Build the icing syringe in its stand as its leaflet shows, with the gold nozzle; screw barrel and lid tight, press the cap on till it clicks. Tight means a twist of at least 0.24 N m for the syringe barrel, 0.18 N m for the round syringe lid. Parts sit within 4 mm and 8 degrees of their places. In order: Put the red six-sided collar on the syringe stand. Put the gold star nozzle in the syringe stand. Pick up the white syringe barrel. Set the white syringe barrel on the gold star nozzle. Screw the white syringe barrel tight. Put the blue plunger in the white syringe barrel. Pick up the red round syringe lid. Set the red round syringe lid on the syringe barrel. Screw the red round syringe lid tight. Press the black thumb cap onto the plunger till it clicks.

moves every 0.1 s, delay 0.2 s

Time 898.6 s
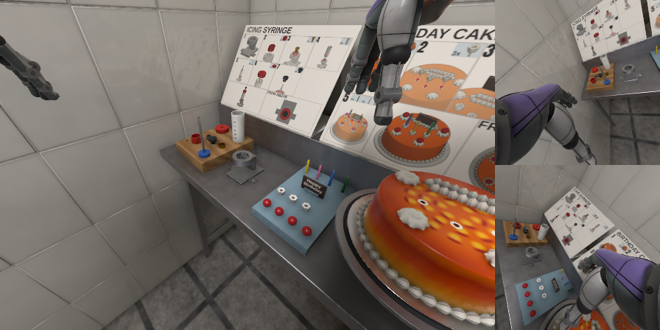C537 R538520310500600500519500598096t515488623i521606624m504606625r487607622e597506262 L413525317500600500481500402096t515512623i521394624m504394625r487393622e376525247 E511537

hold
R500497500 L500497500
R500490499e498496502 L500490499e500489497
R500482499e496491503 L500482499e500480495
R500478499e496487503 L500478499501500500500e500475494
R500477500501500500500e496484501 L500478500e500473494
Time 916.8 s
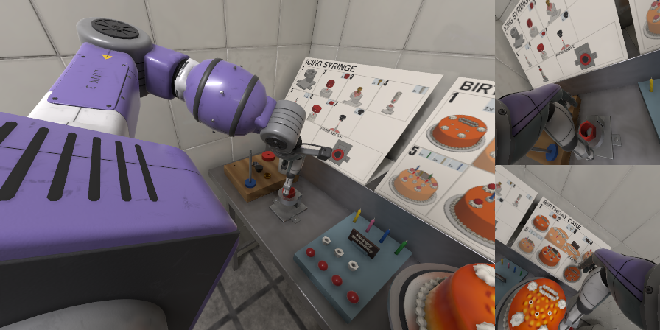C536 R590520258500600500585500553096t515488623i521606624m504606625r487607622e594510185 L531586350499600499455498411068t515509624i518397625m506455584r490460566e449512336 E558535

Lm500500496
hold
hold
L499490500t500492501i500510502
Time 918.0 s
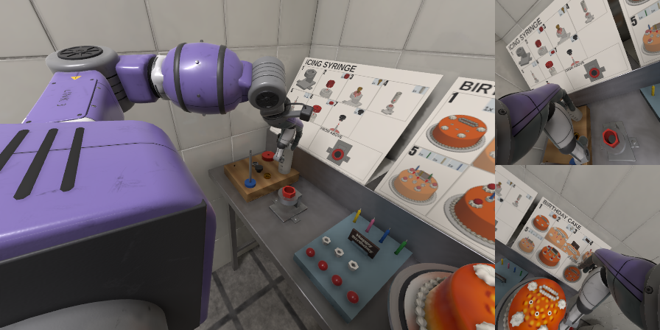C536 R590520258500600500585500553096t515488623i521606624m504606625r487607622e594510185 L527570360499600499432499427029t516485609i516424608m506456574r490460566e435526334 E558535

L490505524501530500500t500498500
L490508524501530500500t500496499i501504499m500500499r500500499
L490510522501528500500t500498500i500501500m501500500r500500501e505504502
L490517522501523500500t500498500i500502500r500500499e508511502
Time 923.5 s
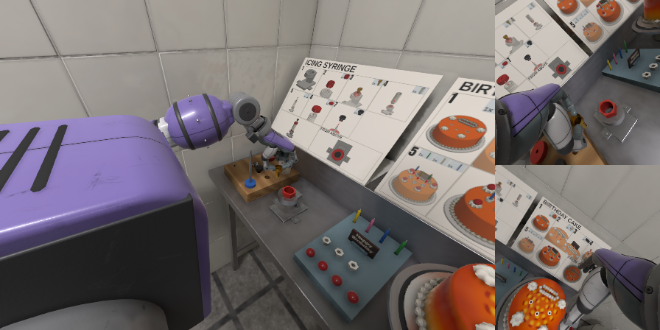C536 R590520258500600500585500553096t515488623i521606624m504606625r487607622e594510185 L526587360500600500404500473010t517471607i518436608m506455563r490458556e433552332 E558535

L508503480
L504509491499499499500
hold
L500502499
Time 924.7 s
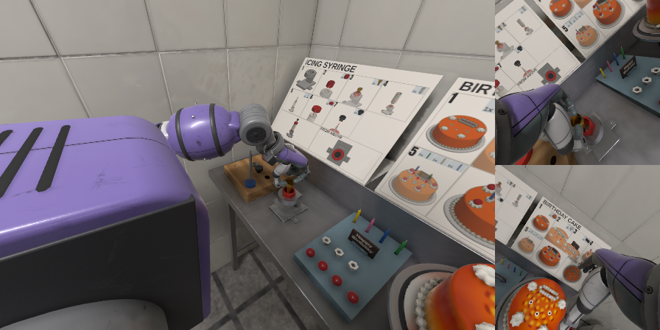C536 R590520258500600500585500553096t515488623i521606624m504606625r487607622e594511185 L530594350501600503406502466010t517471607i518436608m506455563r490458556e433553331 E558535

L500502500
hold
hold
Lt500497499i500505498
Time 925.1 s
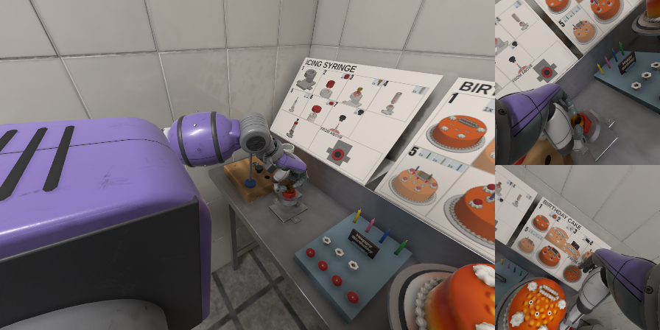C536 R590520258500600500585500553096t515488623i521606624m504606625r487607622e594510185 L530596350501600503406502466010t517471607i518436608m506455563r490458556e433554331 E558535

Lt501500500i500501500
Lt500501500i500499500
Lt500502500i501498500
Lt499503500i500497500
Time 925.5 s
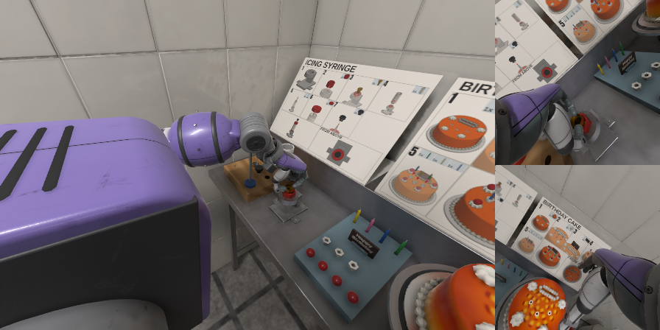C536 R590520258500600500585500553096t515488623i521606624m504606625r487607622e594511185 L530596350501600503406502466010t518471607i518436609m506455563r490458556e433554331 E558535

Lt499503500i500497500
Lt499508501i499492500m500501504r500501504
Lt498509500i498490499m500501507r500502506
Lm500502507r500502508
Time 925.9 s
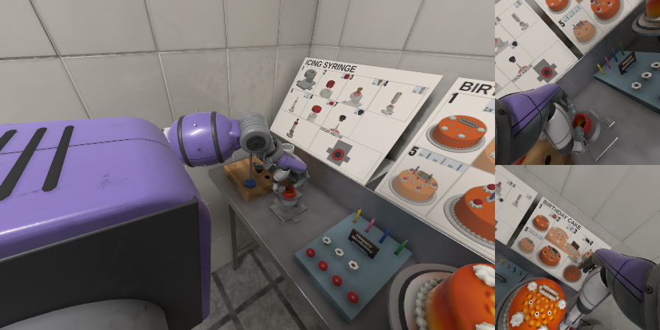C536 R590520258500600500585500553096t515488623i521606624m504606625r487607622e594511185 L530596350501600503406502466015t517475607i518433609m506455563r490458556e433554331 E558535

Lt500503499m500500506
Lm500500504r500500504
Lm500499503
L500494501
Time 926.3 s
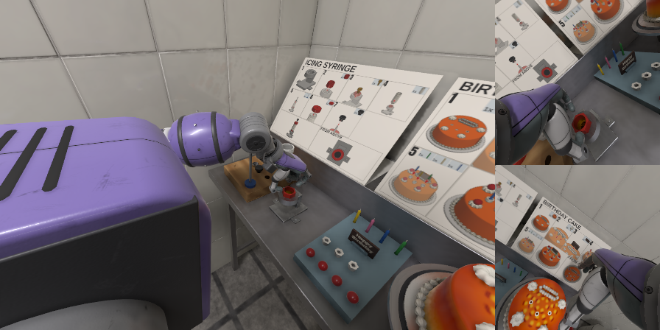C536 R590520258500600500585500553096t515488623i521606624m504606625r487607622e594511185 L530596350501600503406502466027t516483607i516424608m506457572r490460564e433554331 E558535

L501482504m500500501r500500501
L501477508500496500500
L502483513500489500500
L502489519499484500500
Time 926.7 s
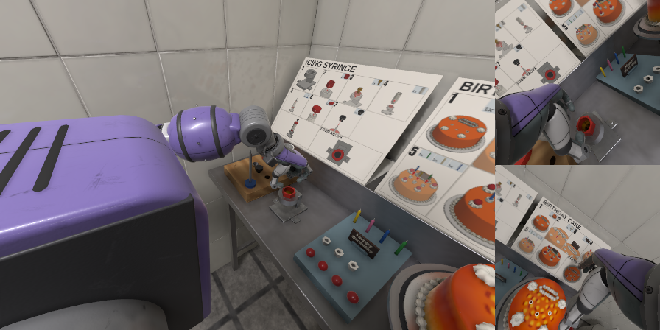C536 R590520258500600500585500553096t515488623i521606624m504606625r487607622e594511185 L531591351501600503406502465028t516483607i516423608m506457574r490460566e433552332 E558535

L502488525499481500500
L502487529500480500500
L503487529500481500500
L504488528500481500500
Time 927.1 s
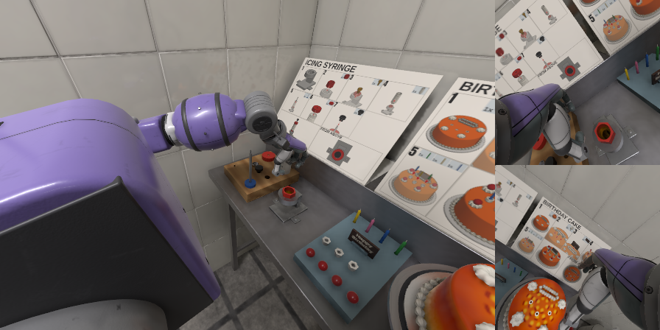C536 R590520258500600500585500553096t515488623i521606624m504606625r487607622e594510185 L531585360500600502417501444028t516483607i516423608m506457574r490460566e437549334 E558535

L504487528500481500500
L504487528500480500500
L503488528500481500500
L502488528500481500500
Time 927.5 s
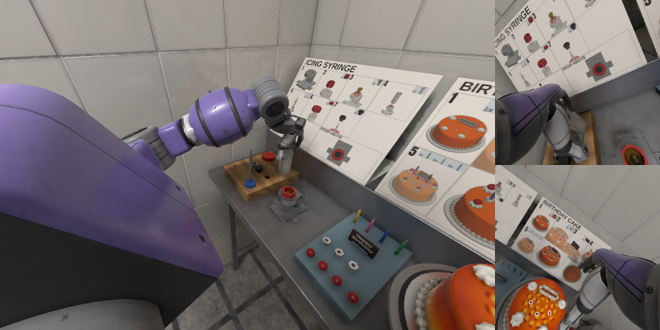C536 R590520258500600500585500553096t515488623i521606624m504606625r487607622e594510185 L533579374500600501439501420028t516483607i516423608m506457574r490460566e449557337 E558535

L502488526500482500500
L502489523500484500500
L502492517500488500500
L502495511501492500500
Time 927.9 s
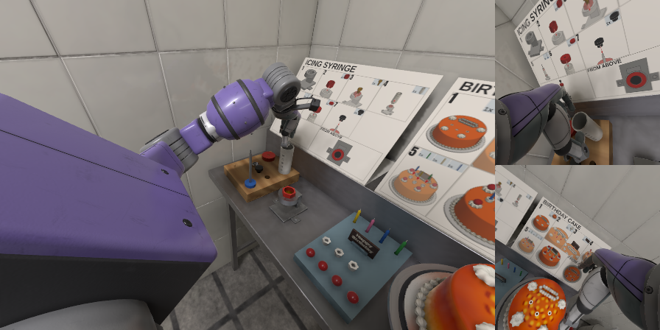C536 R590520258500600500585500553096t515488623i521606624m504606625r487607622e594510185 L534574385500600500463500407028t516483607i516423608m506457574r490460566e460558339 E558535

hold
L500499501
hold
hold
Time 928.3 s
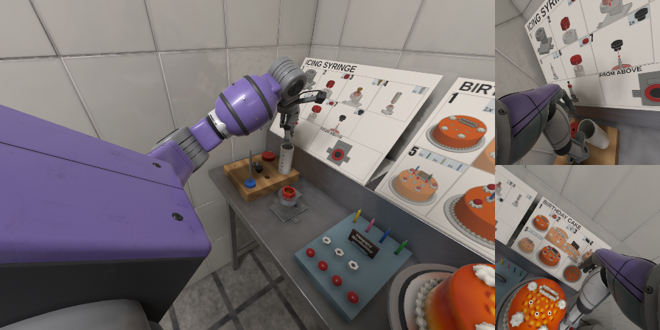C536 R590520258500600500585500553096t515488623i521606624m504606625r487607622e594510185 L534573388500600500469500405028t516483607i516423608m506457574r490460566e464558339 E558535

Lt500500501i500499502m500500501
Lt501504508i500493510m499499512
Lt501514515i502482516m498487534
Lt499523515i505476513m499456547
Lt498523509i507481506m501442537
Lt499515502i506491501m502451516
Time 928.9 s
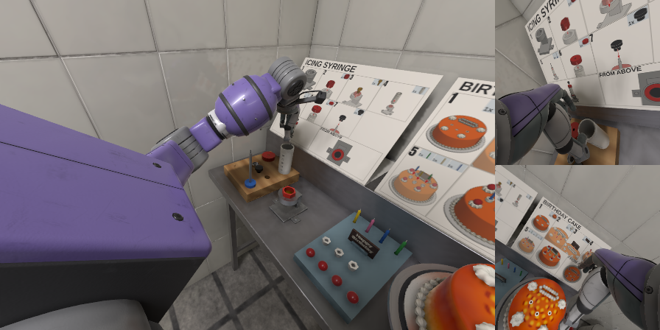C536 R590520258500600500585500553096t515488623i521606624m504606625r487607622e594511185 L534573388500600500469501405037t517488615i516414618m505456589r490460566e464558339 E558535

Lt500506500i503496500m502475502
Lt500503499m500491499
Lm500497500
Lt499499500i500504501m500501500
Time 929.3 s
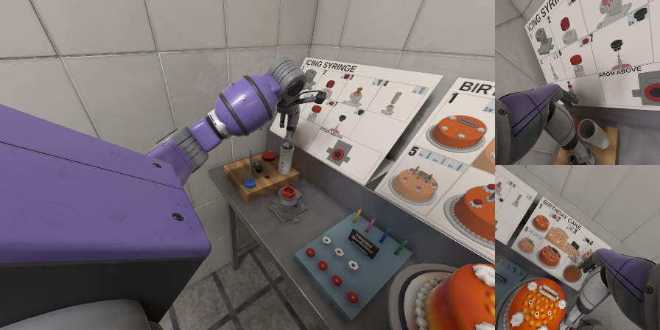C536 R590520258500600500585500553096t515488623i521606624m504606625r487607622e594511185 L534573388500600500469501405096t516510624i523395624m506397625r490460566e464558339 E558535

L500506500t500493501i500510501m500508500
L499514501t500487501i500515501m500512500
L499520501t500487501i500513500m500512500
L500522500t500490501i500505500m500512500
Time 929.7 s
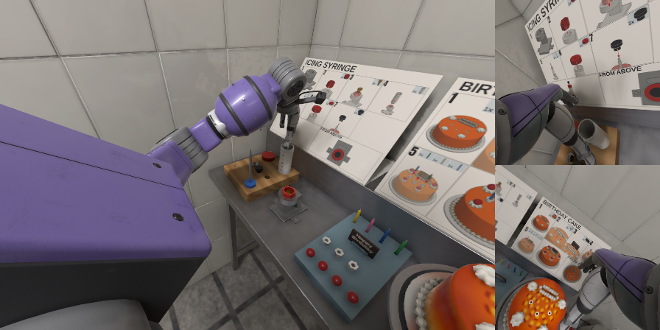C536 R590520258500600500585500553096t515488623i521606624m504606625r487607622e594511185 L534573388500600500469501405096t515510623i523399625m506397625r490460566e463558339 E558535

L501520500i500505500m500505500
L500516500t500498498m500505500
L500510500t499500500i500504500m500503500
L500505500t500502500i501500500m500501500
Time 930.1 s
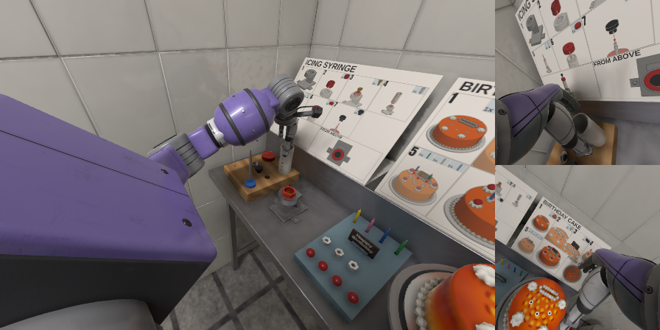C536 R590520258500600500585500553096t515488623i521606624m504606625r487607622e594511185 L534582388500600500469501405070t515496625i523410625m506411625r490460566e461561338 E558535

Lt500499500i500501500m500501500
Lt501486499i500506500m500506499r500500498
Lt501473497i499513499m500512498r500500497
Lt500501500i500499500m500500501r500500501
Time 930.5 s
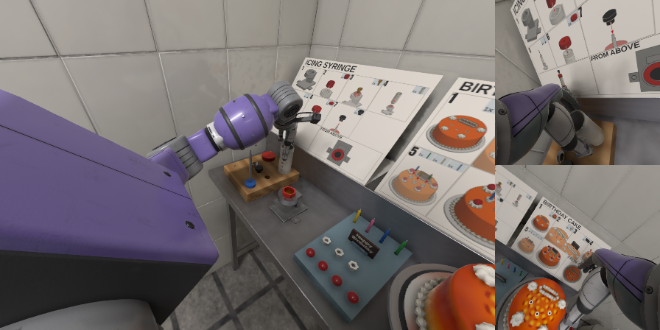C536 R590520258500600500585500553096t515488623i521606624m504606625r487607622e594511185 L534585388500600500469501405068t515496625i524413625m506413625r490460566e460562337 E558535

Lt499505500i500501500m500501501r500500502
Li501504500m500503501r500500502
L500493500i500510500m500511500
L500483500t500490499i500503500m500504499r500500499
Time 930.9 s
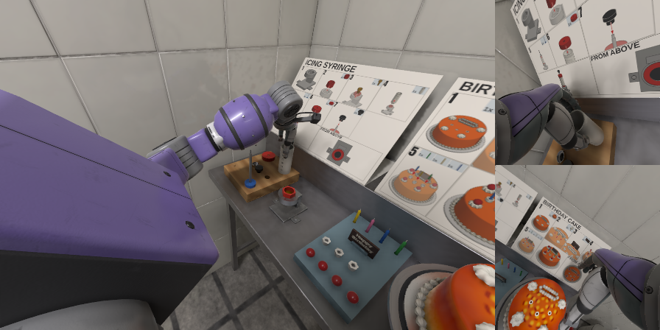C536 R590520258500600500585500553096t515488623i521606624m504606625r487607622e594510185 L534585388500600500469501405054t515488625i523419625m506419625r490460566e460562337 E558535

L500477495500496500500t500498500i500501500m500501500r500500499
L499479489499490500500t500495500i500503500m500503500r500501500
L499485482499483501500t500496500r500500501
L499489477500476501500i500504500
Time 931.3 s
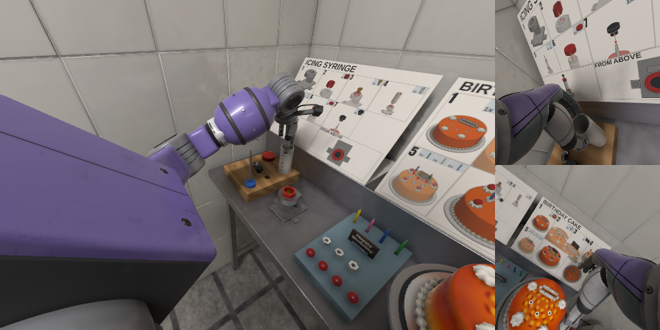C536 R590520258500600500585500553096t515488623i521606624m504606625r487607622e594510185 L534579387501600501471501404043t515483624i524425625m506425625r490460566e462560338 E558535

L499492476500475500500t500495500e518500501
L500494479500480500500t500499500e509488504
L500494482500483501500t501486498i499507499m500507498r500500498e499468509
L498494484500483501500t500498500i500499500m501500500r500500499e494452511
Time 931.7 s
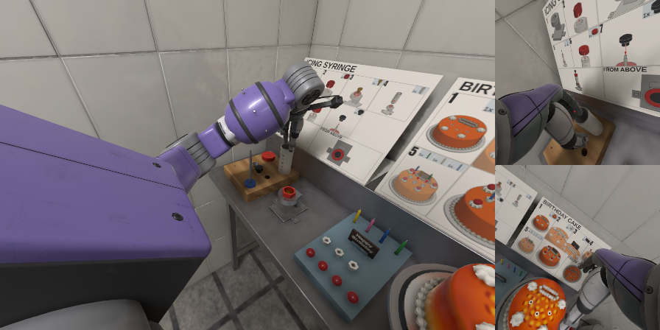C536 R590520258500600500585500553096t515488623i521606624m504606625r487607622e594510185 L534573379501600500502500400035t515479624i524430625m506429625r490460566e468560338 E558535

L497495484499483500500i500498500m500499500e495451508
L497495484499483500500r500500501e499455504
L497495485499483500500i500499500e503457502
Re501503501 L497495483499481500500e507456499
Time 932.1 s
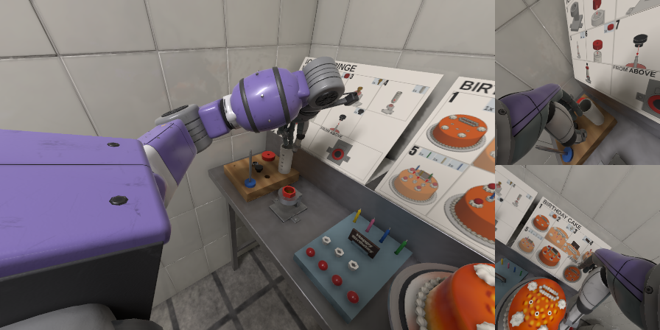C536 R590520258500600500585500553096t515488623i521606624m504606625r487607622e594510185 L533571371500600501527501404028t515474624i523431625m507431625r490460565e467543342 E558535

Re501502501 L497494481499479500500e511458496
L498492478500477500500e514458494
L497492475500474501500e518459491
L497491474500472501500e519462489
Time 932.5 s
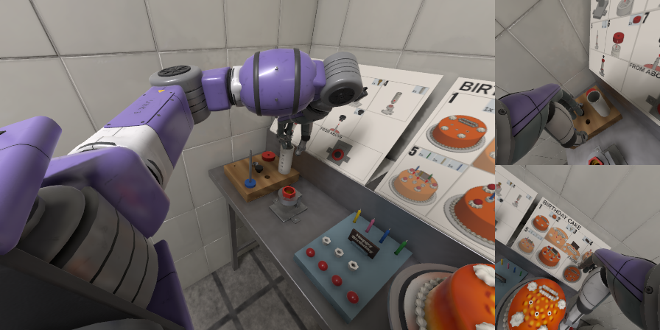C536 R590520258500600500585500553096t515488623i521606624m504606625r487607622e594511185 L532569362501600500556500417032t515476624i523429625m506430625r490460566e472521341 E558535

L498492478499472500500e518470489
L499496483499476500500e515480491
L499505487499487501500e509493496
L499510490500495501500
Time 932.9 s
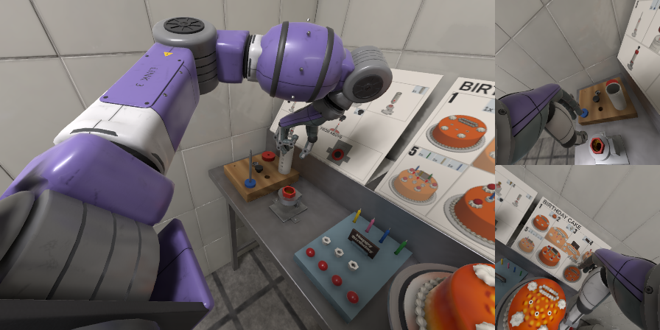C536 R590520258500600500585500553096t515488623i521606624m504606625r487607622e594511185 L531565352501600500584500446032t515476624i523429625m506430625r490460566e479508337 E558535

L499507495
hold
hold
L501501507499507500500t500502500i500499500m500498500
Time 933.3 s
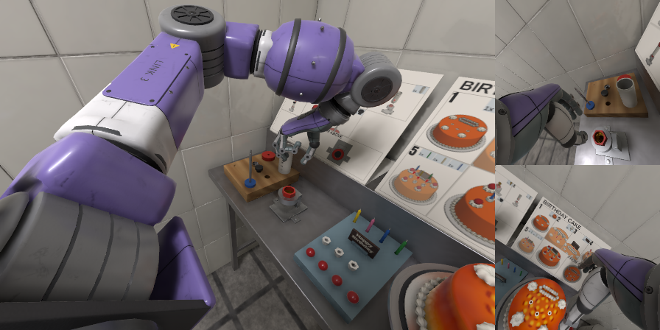C536 R590520258500600500585500553096t515488623i521606624m504606625r487607622e594511185 L530567349500600501589500453032t515476624i523429625m506430625r490460566e480508337 E558535

L502502514499515500500t500507500i500493500m500493500
L502503522500523500500t500513500i500487500m500487500
L502503527500528500500t500514500i500486500m500486500
L503503529500530500500
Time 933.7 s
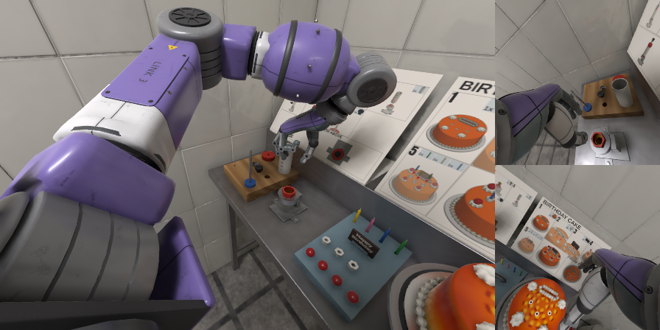C536 R590520258500600500585500553096t515488623i521606624m504606625r487607622e594511185 L530568352500600499583500444036t515479624i523428625m506427625r490460566e479509337 E558535

L504503531501532499500e476516506
L503504531501532499500e473523507
L502504531501532499500e473525506
L503504531501533499500
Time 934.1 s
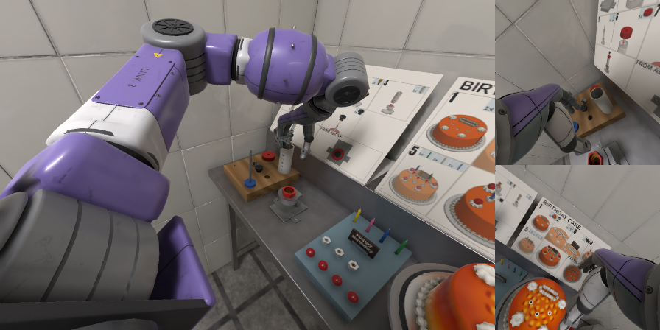C536 R590520258500600500585500553096t515488623i521606624m504606625r487607622e594511185 L532569364499600499551500414063t515492624i523414625m506414625r490460566e470513339 E558535

L504504530500533499500
L503504529500532500500e479516500
L503503528501529499500
L502503523501523499500
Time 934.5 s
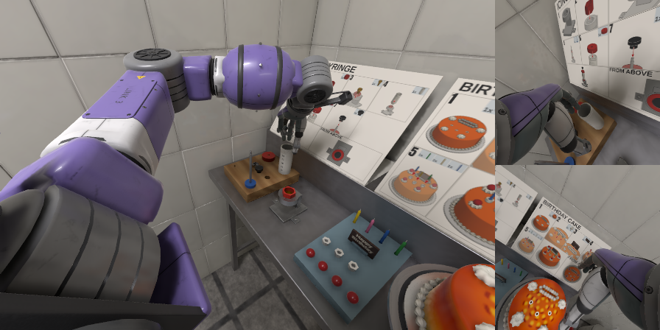C536 R591521258500600500585500553096t515488623i521606624m504606625r487607622e594511185 L533572377499600499506499400064t515492624i523414625m506414625r490460566e460522341 E558535

L501502517501517499500
L501502509500509499500
L500501503500503499500
hold
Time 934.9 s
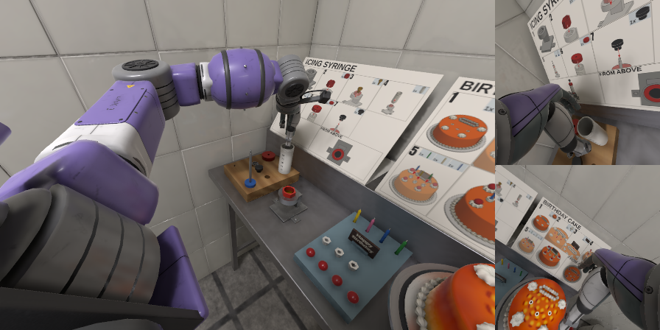C536 R590520258500600500585500553096t515488623i521606624m504606625r487607622e594511185 L534572387499600500472500404064t515492624i523414625m506414625r490460566e455525340 E558535

L500500500
L500501500
L500508500
L500516500
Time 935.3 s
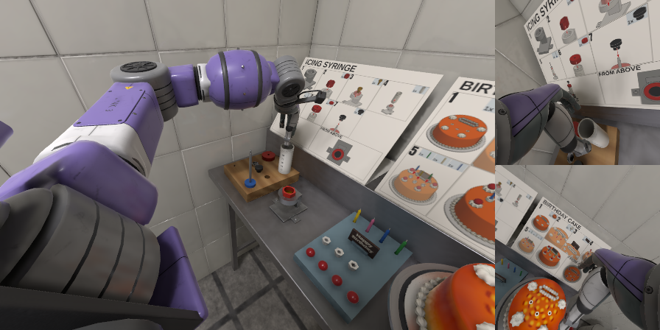C536 R590520258500600500585500553096t515488623i521606624m504606625r487607622e594511185 L534573388500600500469500405064t515492624i523414625m506414625r490460566e454526340 E558535

L499520500
L499520500
L499518500
L500515500
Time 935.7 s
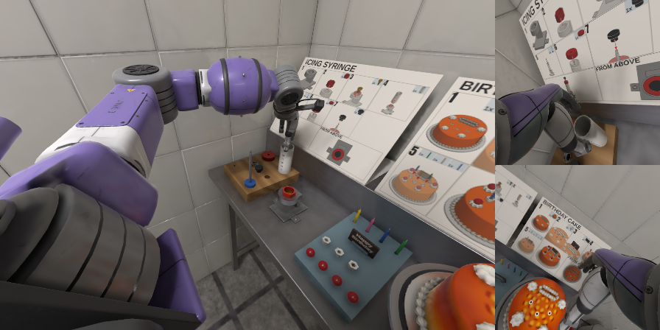C536 R590520258500600500585500553096t515488623i521606624m504606625r487607622e594511185 L534578388500600500469500405064t515492624i523414625m506414625r490460566e454527340 E558535

L500508500
L500503500
L500500500
hold
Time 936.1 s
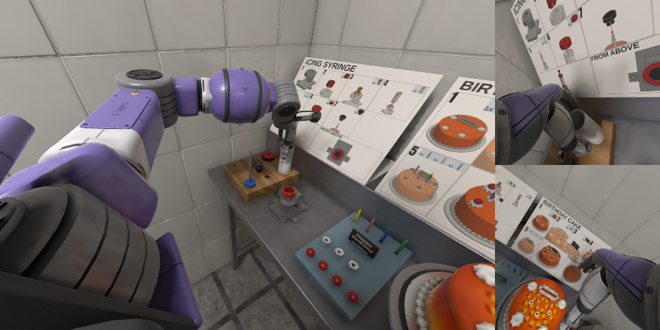C536 R590520258500600500585500553096t515488623i521606624m504606625r487607622e594511185 L534584388500600500469500405064t515492624i523414625m506414625r490460566e454529341 E558535

Lt500495500i500503500m500503500
Lt500490500i500509500m500508500
Lt500487500i500512500m500512500
Lt500488500i500512500m500512500
Lt500497500i500501500m500501500
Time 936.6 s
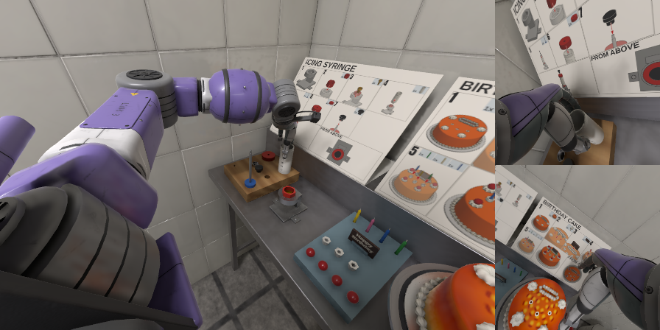C536 R590520258500600500585500553096t515488623i521606624m504606625r487607622e594511185 L534584388500600500469500405052t515486624i523419625m506419625r490460566e454529341 E558535

Lt501486497i499506499m500505498r500500498
Lt503472492i499513497m500511496r500500497
Lt504465488i498519496m500517495
Lt503468489r500500497
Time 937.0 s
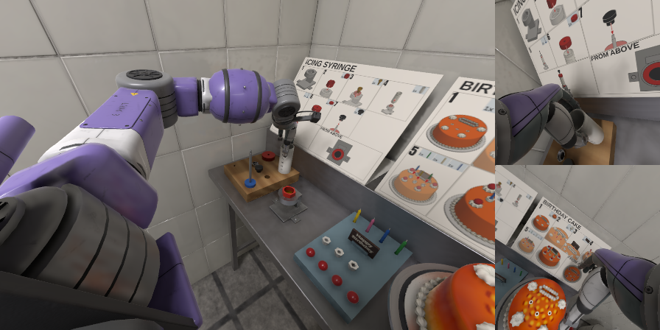C536 R590520258500600500585500553096t515488623i521606624m504606625r487607622e594511185 L534584388500600500469500405037t515477624i523425625m506425624r490460565e454529341 E558535

Lt503466488i498521495m499519495r500500497
Lt503467488i498520495m499518495
Lt503469490i498518496m499516495r500500497
Lt503473492i498514497m500512496
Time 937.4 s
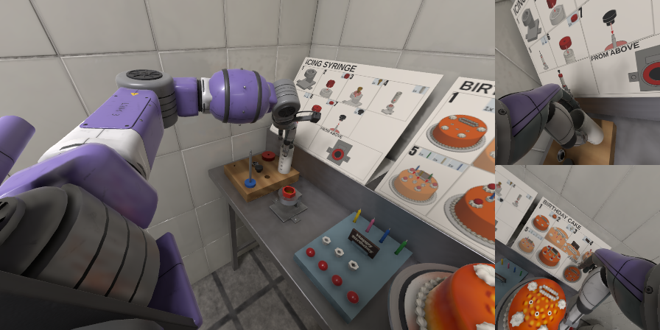C536 R590520258500600500585500553096t515488623i521606624m504606625r487607622e594511185 L534584388500600500469500405035t515478624i524427625m506427625r490460561e454529341 E558535

L500498500t502479495i498511498m500509498r500499497
L500490501t502482496i499509498m501508498
L500481500500499500500t502485496i499508498m501507498r500499498
L499478494500494500500t502486497m501506498r500499498
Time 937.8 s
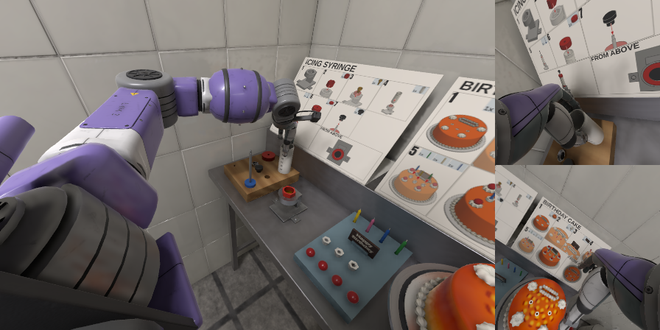C536 R590520258500600500585500553096t515488623i521606624m504606625r487607622e594511185 L534582388500600500469500405036t515478624i524427625m506427625r490459558e454529341 E558535

L499480487500488500500m500506498e505491500
L499485480500481500500t502480495i498511498m500509497r500499499e508488500
L498490476500474501500t502475493i498513497m499511496r500499500
L498492473500471501500t502474493
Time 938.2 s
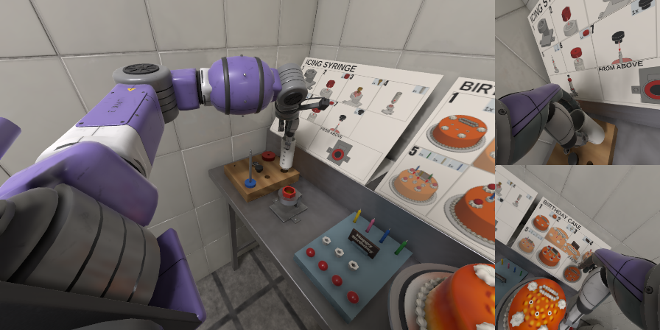C536 R590520258500600500585500553096t515488623i521606624m504606625r487607622e594511185 L534575384501600500481500402037t515479624i524427625m506427625r490458556e454527341 E558535

L498493473500471500500t503473492i498514497m500512496
L498493473499471500500t503473492m500512497
L498492472499471501500
L498491471499471501500e525490499
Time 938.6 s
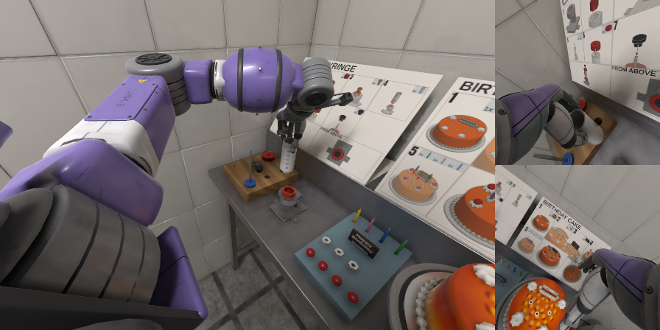C536 R590520258500600500585500553096t515488623i521606624m504606625r487607622e594511185 L532571371501600500528500404036t515478624i524427625m506427625r490457556e464522341 E558535

L499490471500470501500t503475493e525486497
L499491471499470501500t502476494i499514497m500511497e525482495
L498492472499471501500t502477494i499513497e522475492
L498492476500471500500t502478494m501510497e520472490
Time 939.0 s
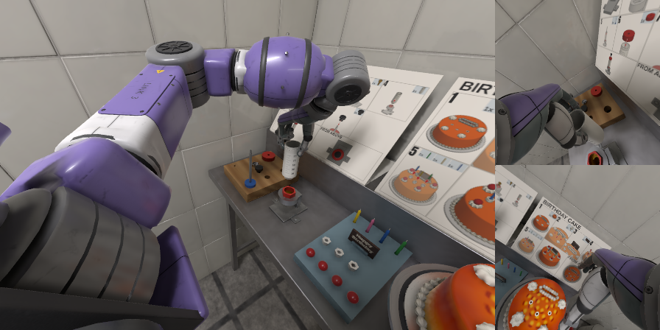C536 R590520258500600500585500553096t515488623i521606624m504606625r487607622e594511185 L532567361501600501562500421036t515478624i524427625m506427625r490457556e471518340 E558535

L498495481500474500500t502480495i498511498m501509497e516476490
L498503486499484501500m500509498
L499509489499493501500t502481496
L499508494
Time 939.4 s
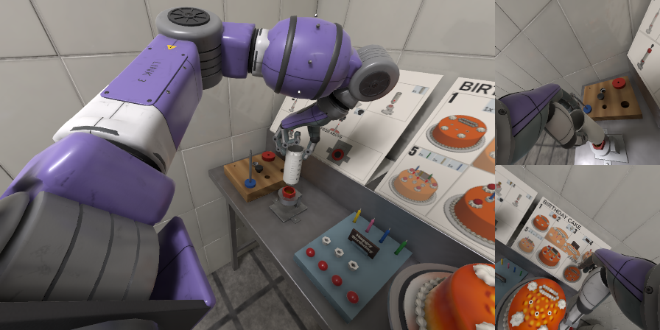C536 R590520258500600500585500553096t515488623i521606624m504606625r487607622e594511185 L531565351501600501587500451036t515478624i524427625m506427625r490457556e479508337 E558535

hold
hold
Lt502481496i499510498m500508498
Lt502482496
L501501500
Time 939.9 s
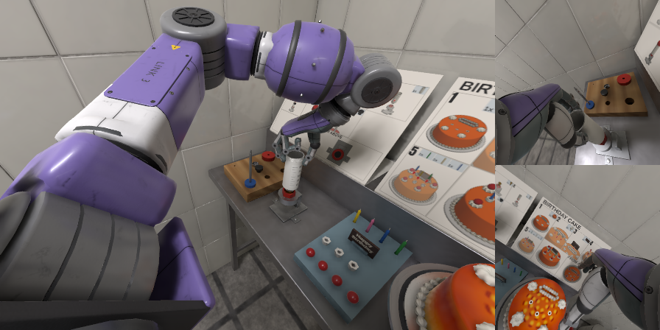C536 R590520258500600500585500553096t515488623i521606624m504606625r487607622e594511185 L530568349500600500588500453037t515479624i524427625m506427625r490457556e480508337 E558535

L501502500499500501500i498509498m501507498
L501503499
L500505499
L499506500
L499506500
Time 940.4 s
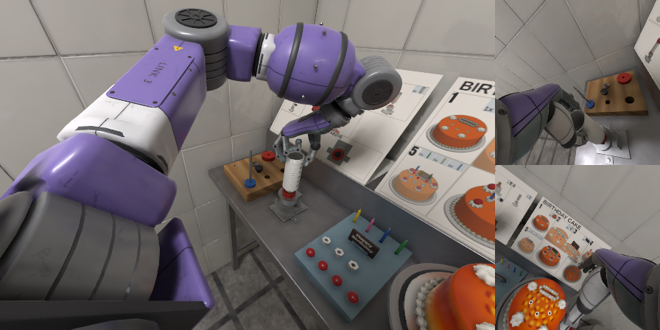C536 R590520258500600500585500553096t515488623i521606624m504606625r487607622e594511185 L531569349499600499588501453037t515479624i523427625m506427625r490457556e481509337 E558535

L500505500
L500504500
Lt502481495i499510498m500508497
hold
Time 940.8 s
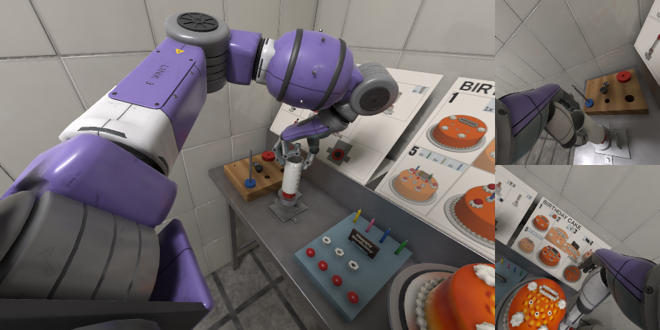C536 R590520258500600500585500553096t515488623i521606624m504606625r487607622e594511185 L530571349499600499588501453037t515479624i523427625m507427625r490457556e481510337 E558535

hold
L500500500500510500500t502479495i499512498m500510498
L500500500500523500500t502477494m499511497
L499500500500536499500t502476494i498513497e478499502
L500501500499545499500t502477494m500510497e467508505
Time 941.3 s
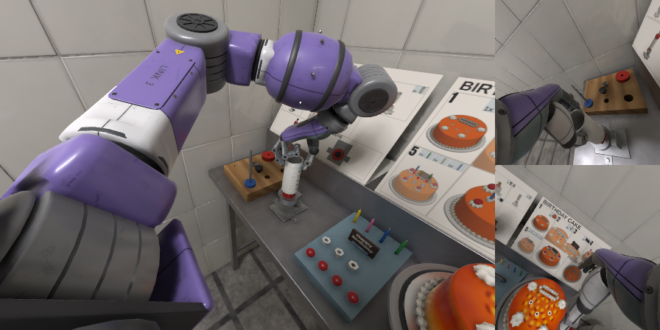C536 R590520258500600500585500553096t515488623i521606624m504606625r487607622e594511185 L530572349499600499585501448037t515479624i524427625m507427625r490457556e480510337 E558535

L500501499499550499500t502478494i498512497e459519507
L500501500500551499500t502479495e454531507
L500501500500551499500m500509498
L499501500500552499500t501479495e447534498
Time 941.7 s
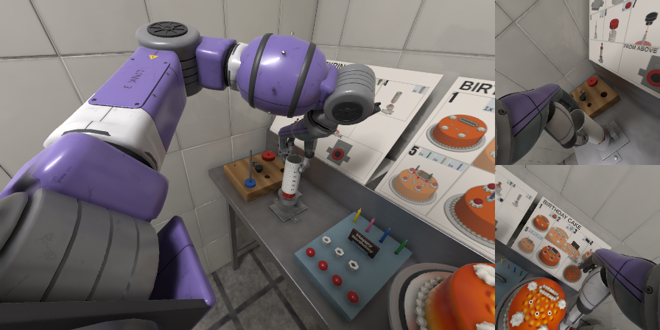C536 R590520258500600500585500553096t515488623i521606624m504606625r487607622e594511185 L531572349499600499531500405036t516479624i524427625m506427625r490457556e463517340 E558535

L498501500500551499500i499511498
L498502500499550500500
L499502500499550500500
L499502500499551499500
